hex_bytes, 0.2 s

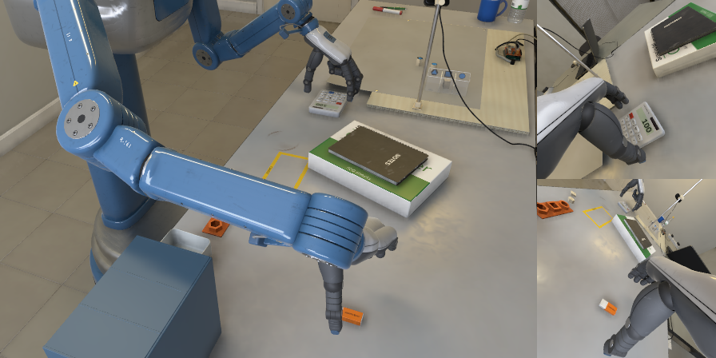R 134 685 553, 14 99 -6, 36 0 93, 136, tips 21 -22 171, 30 155 173, 5 156 174, -17 157 169, -40 153 142. L 181 723 1349, 1 100 -1, -93 1 36, 117, tips 21 3 177, 34 -136 178, 9 -134 178, -14 -57 94, -31 -55 85. Camera 1529, -1 62 78, 100 1 0

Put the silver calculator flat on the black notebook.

8008008008008008000008008008008008008008008008008008008008008008007FD80B8468008008005A580C7218087F38718098008687F98008057D78047FA7DA
